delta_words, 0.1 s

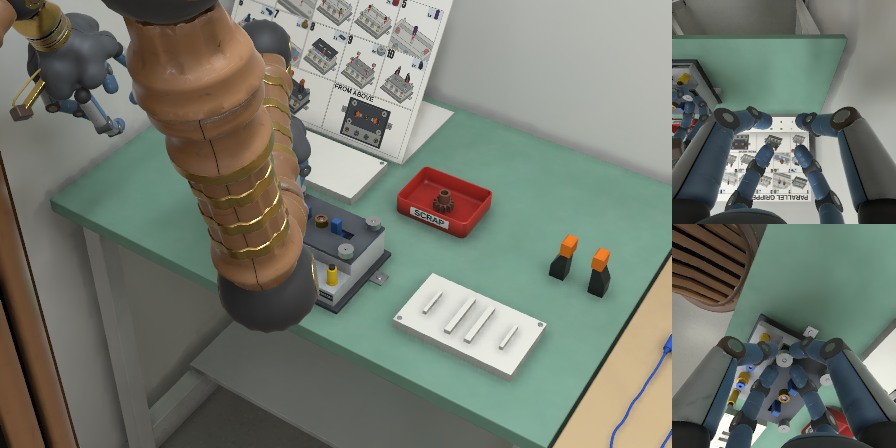R -98 1017 1195, 0 100 0, 76 0 64, 29, tips 0 -24 179, 24 0 179, 0 24 179, -25 0 179. L -333 881 1280, 26 88 39, -94 33 -12, 50, tips 0 35 179, 35 0 179, 0 -35 179, -34 0 179. Base. Camera 1102, 0 66 75, 100 0 0

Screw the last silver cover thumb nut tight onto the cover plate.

R right 0 ccw 25 open 1t500500500i500500500m500499500r500500500 L right 0 close 1t500500499i500500500m500500500r500500500 B500500500
